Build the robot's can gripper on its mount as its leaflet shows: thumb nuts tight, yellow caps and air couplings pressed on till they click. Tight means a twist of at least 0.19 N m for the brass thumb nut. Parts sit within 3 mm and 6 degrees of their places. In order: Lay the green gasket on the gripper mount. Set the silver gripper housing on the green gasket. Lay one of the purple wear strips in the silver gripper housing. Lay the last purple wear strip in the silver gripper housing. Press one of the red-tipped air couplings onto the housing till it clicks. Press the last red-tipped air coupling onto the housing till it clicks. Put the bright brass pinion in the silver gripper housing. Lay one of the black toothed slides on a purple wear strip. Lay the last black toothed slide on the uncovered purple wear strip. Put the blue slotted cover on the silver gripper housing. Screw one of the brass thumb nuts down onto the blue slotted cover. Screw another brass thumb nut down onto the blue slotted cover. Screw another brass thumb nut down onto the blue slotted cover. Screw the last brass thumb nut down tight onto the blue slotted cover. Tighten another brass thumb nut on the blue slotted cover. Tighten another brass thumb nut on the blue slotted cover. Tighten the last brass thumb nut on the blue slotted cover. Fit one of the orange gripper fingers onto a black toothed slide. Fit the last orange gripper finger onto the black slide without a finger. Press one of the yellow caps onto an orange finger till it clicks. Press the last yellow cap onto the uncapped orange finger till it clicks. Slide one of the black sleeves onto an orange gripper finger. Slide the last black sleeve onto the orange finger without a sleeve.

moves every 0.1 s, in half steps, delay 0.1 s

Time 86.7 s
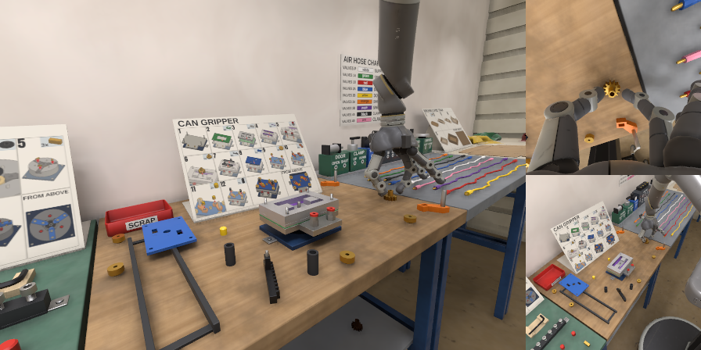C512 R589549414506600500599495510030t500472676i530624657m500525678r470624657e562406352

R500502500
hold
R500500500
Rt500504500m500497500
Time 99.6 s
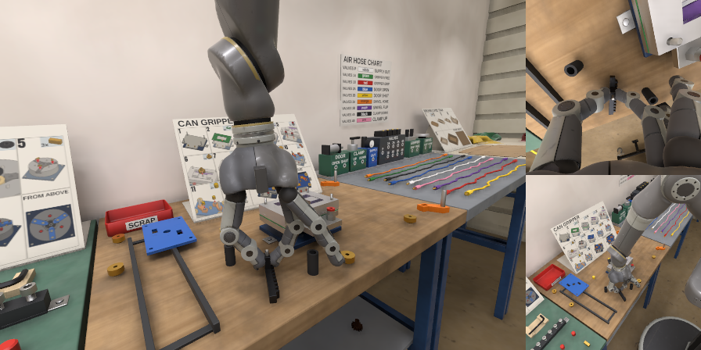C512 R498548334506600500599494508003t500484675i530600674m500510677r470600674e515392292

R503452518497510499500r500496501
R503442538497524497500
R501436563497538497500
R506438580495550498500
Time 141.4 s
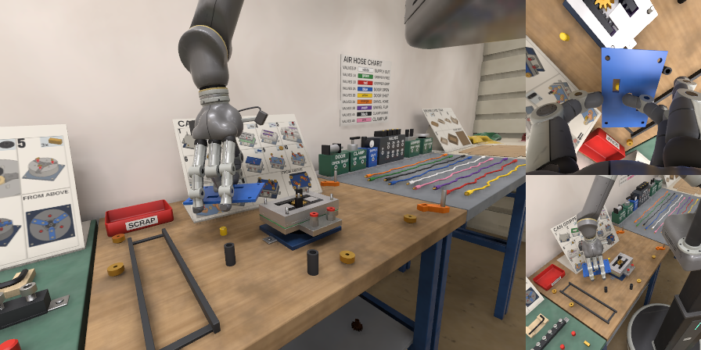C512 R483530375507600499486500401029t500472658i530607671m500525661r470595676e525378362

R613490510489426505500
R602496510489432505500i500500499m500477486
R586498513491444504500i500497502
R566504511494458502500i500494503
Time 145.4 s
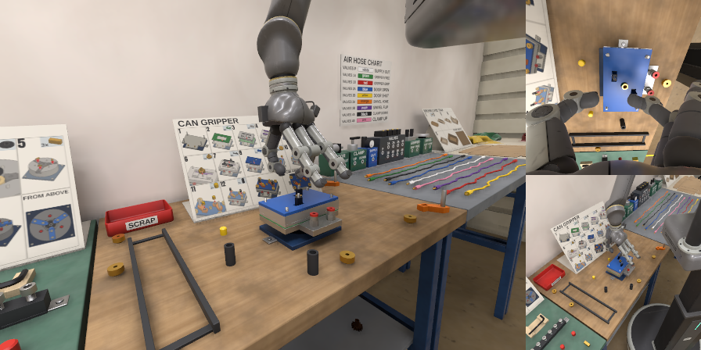C512 R513527378504600495553494416044t500465658i530624657m500533660r470619662e550368375

Rr500503497
Rr500503497
R500498500r500506495
Rt500494508m500507507
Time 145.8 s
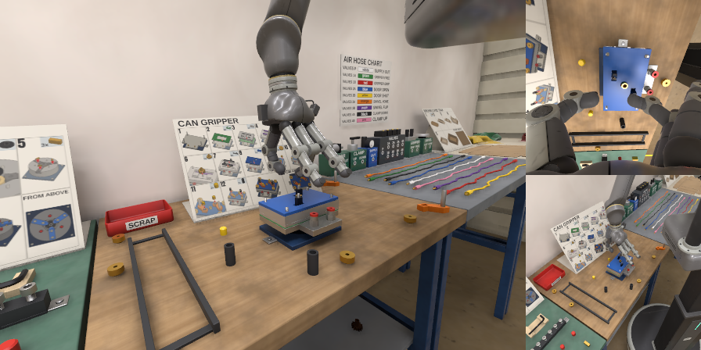C512 R513527378504600495554493416044t500465658i530624657m500533660r470616664e551367375

Rt500476518m500524517r500505495
Rt500459519m500544518r500505495
Rt500454511m500547509r500505496
Rr500505496
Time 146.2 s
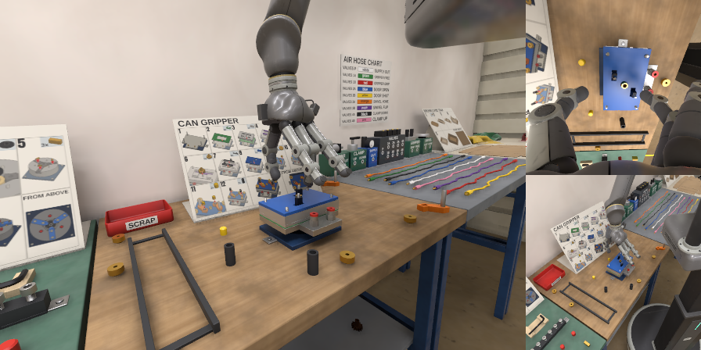C512 R513527378504600495554493416108t500436677i530624657m500567679r470619662e551367375

Rt500483499m500515499r500505496
Rt500491498
hold
R504500500500502500500t500501499m500495500
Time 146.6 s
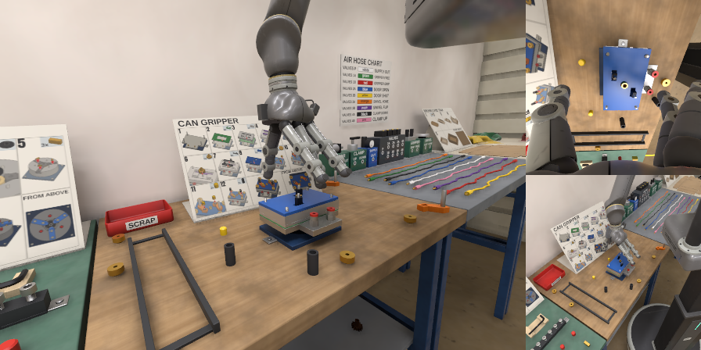C512 R513526378504600495554493416152t500409677i530624657m500591678r470625657e551367375

R520500500500514500500t500510499m500488500
R541502500502528499500t500510499
R573506497503546501500t500510499m500490499
R595508494503564501500t500508499m500490499
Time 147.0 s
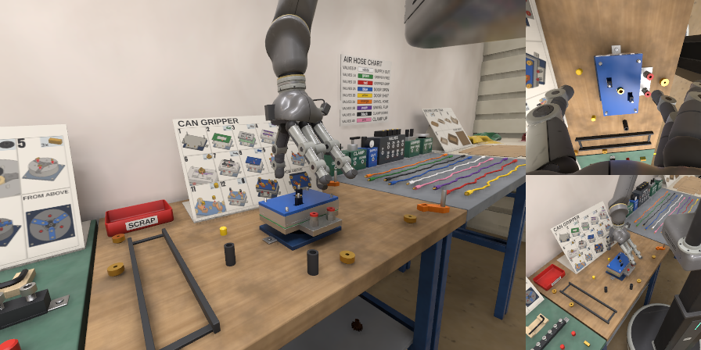C512 R519527379503600495540494409137t500419676i530624657m500579679r470625657e551366374

R611510494503576501500t500507500m500489500
R619516494502580499500t500506500m500488500
R622518495502580499500t500507500m500488500
R622520495502580499500t500507500m500488500
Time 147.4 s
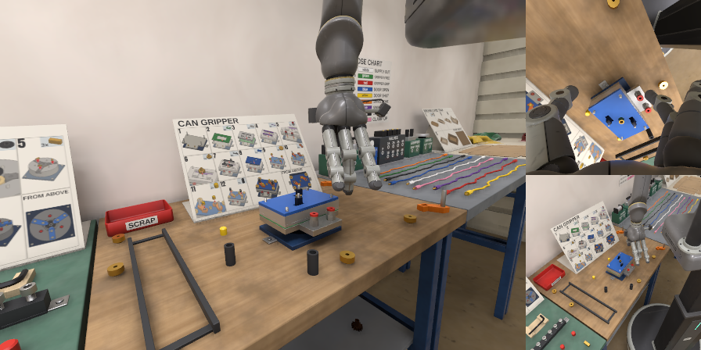C512 R544530377500600496483496402115t500427676i530624657m500565678r470625657e554363372

R622526495501580502500t500508500m500488500
R618534495501576502500t500508500m500488500e557536561
R600542494500564500500t500509500m500488500e555548561
R575544492500550500500t500509500m500488500e546552556
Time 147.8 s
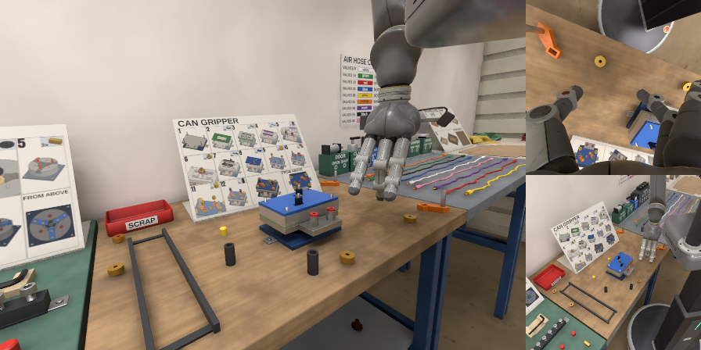C512 R570537376497600497430496429092t500435676i530624657m500550678r470625657e563368382

R551534491500534500500t500510500m500488500
R530520494500520500500t500510500m500488500
R514510496t500509500m500488500
Rt500510500m500495500
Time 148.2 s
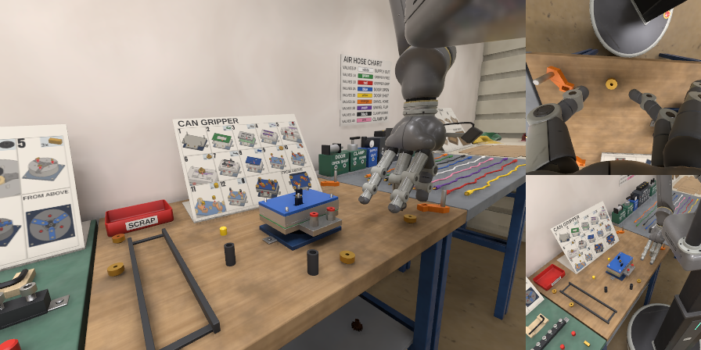C512 R580543375496600498416495447067t500446676i530624657m500536678r470625657e572377391

Rt500511500m500495500
Rt500512500m500496500
Rt500512500m500497500
Rt500513500
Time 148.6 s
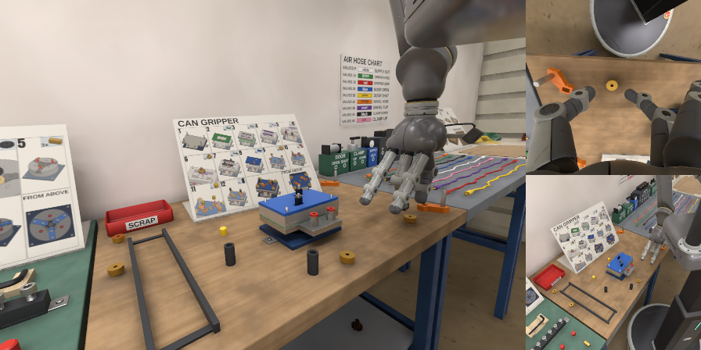C512 R580543375496600498416495446049t500458676i530624657m500529678r470625657e571377391

Rt500504499m500493499r500499501
R500508500t500503499m500499500
R500518500t500505499m500496499
R500526500t500504500m500503500
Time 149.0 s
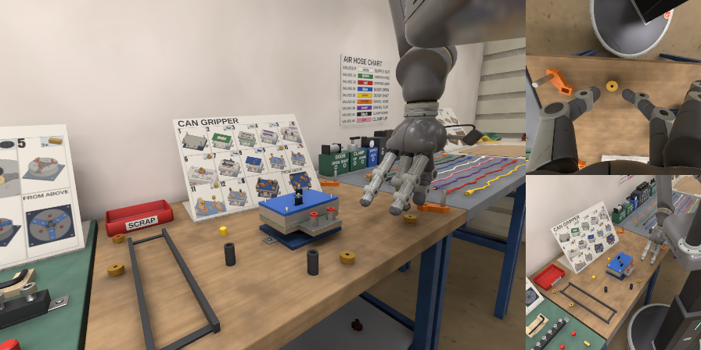C512 R580545375496600498416495446037t500465676i530624657m500526678r470624657e571378392

R502530499
R503526501r500500499
R501518502
R498512501r500501499
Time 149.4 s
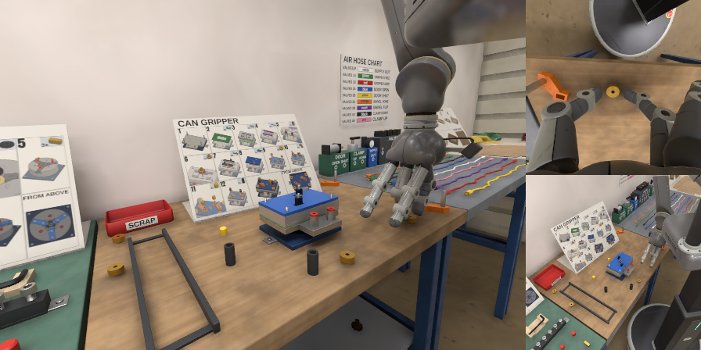C512 R581550375496600498416495446036t500469676i530624657m500528678r470623658e569385395

R498508501
hold
hold
Rt500502500m500498500
Rt500505500m500496500
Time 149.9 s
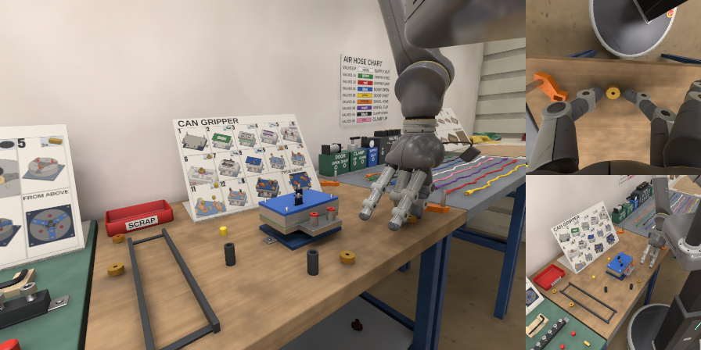C512 R580552375496600498416496446036t500469676i530624657m500528678r470625657e569387396

hold
Rt500505500m500496500
Rt500505500m500496500
Rt500505500m500496500
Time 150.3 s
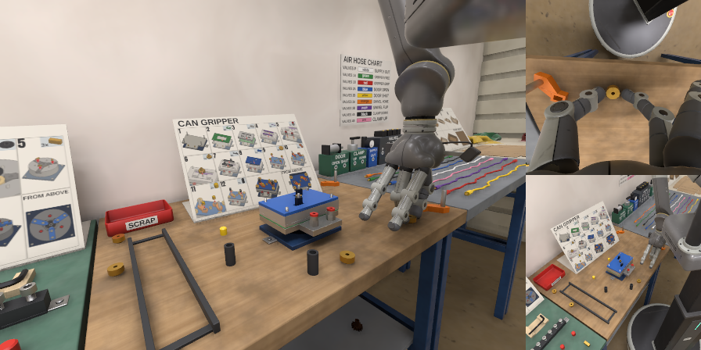C512 R580552375496600498416495446027t500474676i530624657m500524678r470625657e569387396

Rt500505500m500496500
Rt500501500m500499500
Rt500502499i500499501m500495499r500498502
Rt500505498i500496504m500491497r500493506
Rt500507497i500491507m500488496r500493506
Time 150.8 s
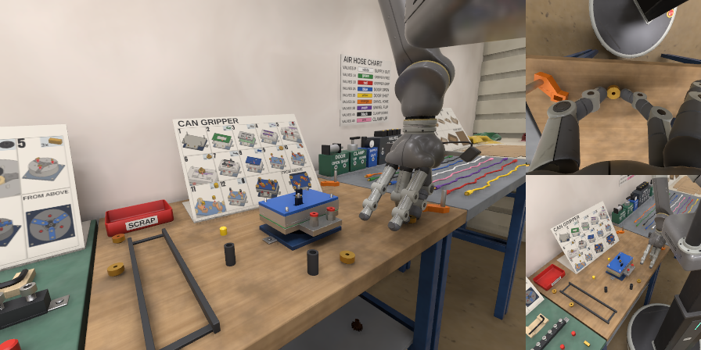C512 R580552375496600498416495446022t500477676i530624658m500522678r470624658e569387396

Ri500491507m500489496r500492506
Rt500508497i500492506m500489496r500492506
Ri500492505r500492506
R501500497t500507498i500492505m500488496r500492505
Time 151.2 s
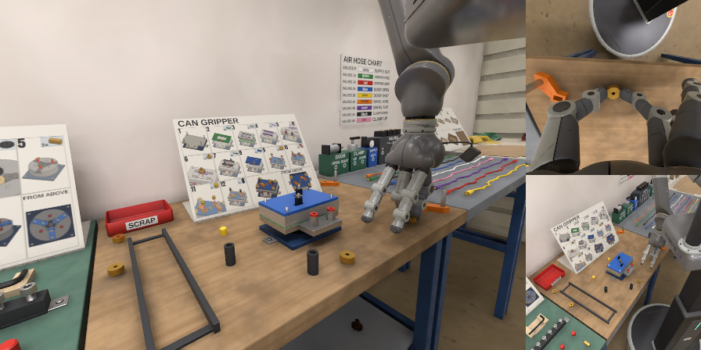C512 R580552375496600498416495446020t500478675i530615665m500521678r470615664e569387396

Ri500492505r500492505
Ri500492505r500492505
Ri500492505r500492505
Ri500492504r500492504
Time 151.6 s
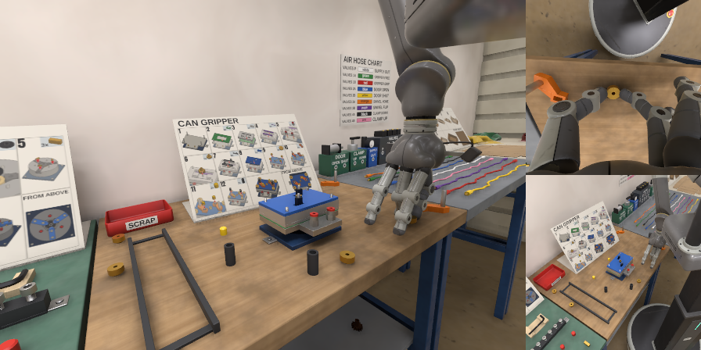C512 R580552375496600498416495446020t500477675i530605671m500521678r470606671e569387396

R500498500
R500488500i500496502r500496502
R499474503i500497501r500496502
R489458505
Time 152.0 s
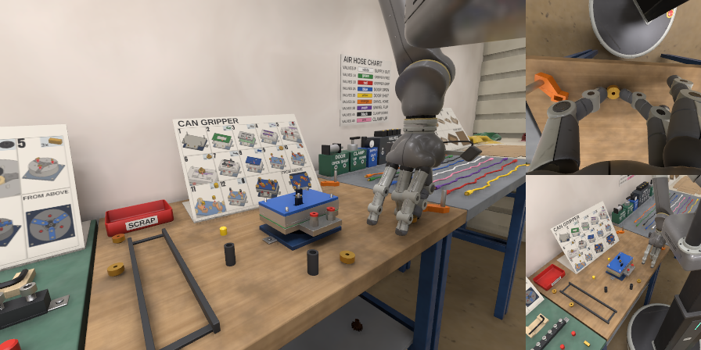C512 R580551375496600498416495446020t500477675i530597675m500521678r470598675e569386396

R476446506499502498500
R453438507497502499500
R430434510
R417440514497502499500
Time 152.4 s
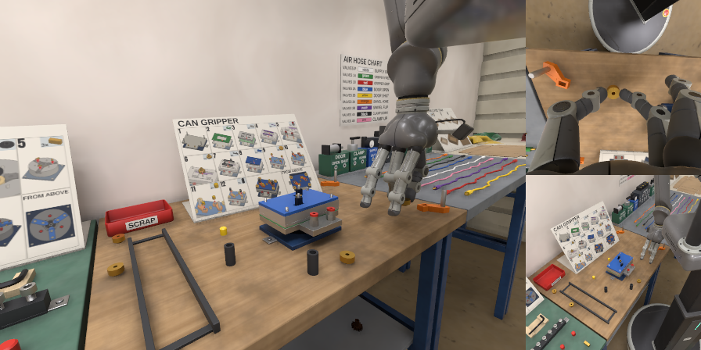C512 R575540376496600498415496447020t500477675i530595676m500521678r470595677e569372387

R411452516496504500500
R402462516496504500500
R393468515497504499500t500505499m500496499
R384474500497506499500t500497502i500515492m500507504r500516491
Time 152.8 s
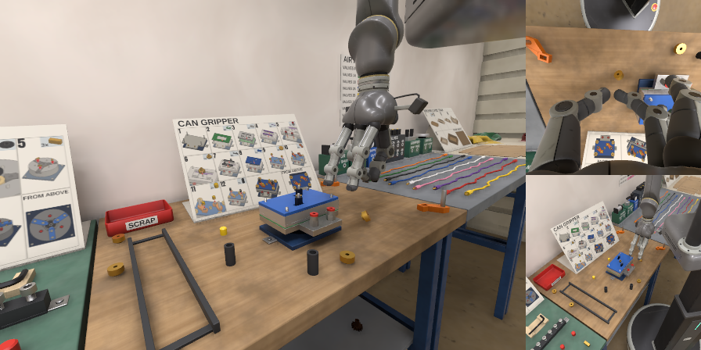C512 R555528379497600496414495449003t500483674i530595676m500510674r470595677e564361376

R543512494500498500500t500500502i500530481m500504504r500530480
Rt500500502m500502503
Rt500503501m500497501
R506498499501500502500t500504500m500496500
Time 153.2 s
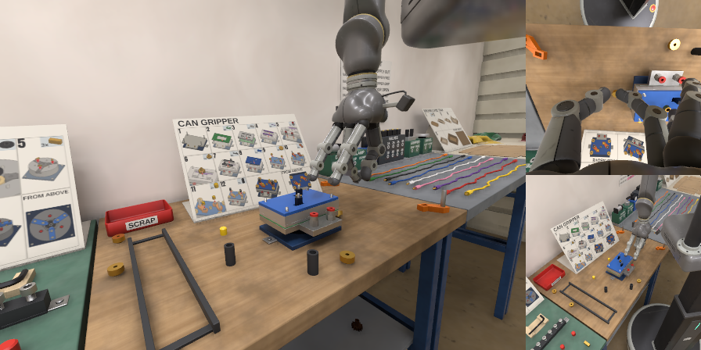C512 R554528379498600495414495449007t500483675i530620661m500514678r470619661e564361375

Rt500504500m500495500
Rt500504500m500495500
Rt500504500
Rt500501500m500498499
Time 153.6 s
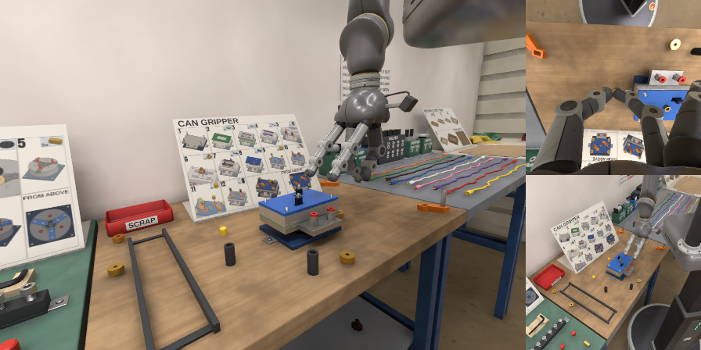C512 R554528379497600495414495449000t500487676i530624657m500509678r470624657e564361375

R496500500500504500500t500502499m500496498r500500501
R493502505502516499500t500496500m500502499
R494502511502532499500t500487500m500513500
R487504516499552498500t500483500m500519500r500499500
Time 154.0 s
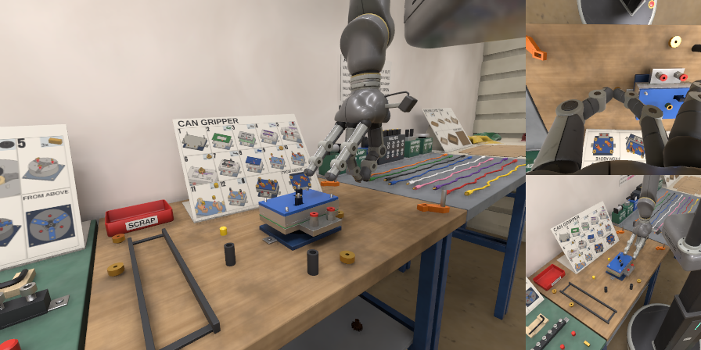C512 R554528380497600496412495453000t500488676i530624657m500509678r470625657e564361375

R481506521501566497500t500485500m500517500r500500499
R479514522502574499500m500510500r500501499
R480522519502576499500
R479532518502578499500
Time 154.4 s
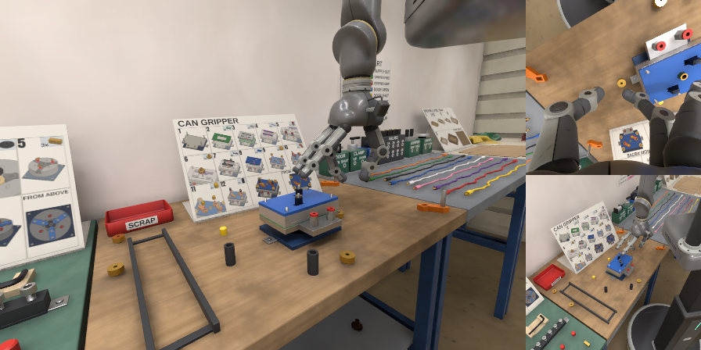C512 R551530384497600498400497499032t500471676i530624657m500527678r470624657e560363376

R480540513502576499500
R480546509504568500500
R485544506504556500500
R491532504503540501500
